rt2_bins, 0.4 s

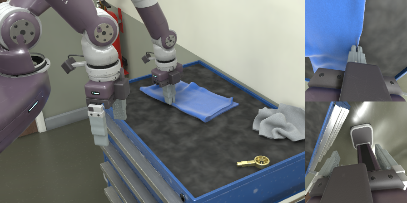R 344 64 225, 0 0 -100, 0 -100 0, 94. L 335 546 25, 3 5 -100, -59 -81 -6, 3. Camera 685 -619 708, -29 82 -49, 95 30 -6

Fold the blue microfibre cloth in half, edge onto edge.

0 128 128 128 128 128 128 0 118 115 131 128 128 128 185
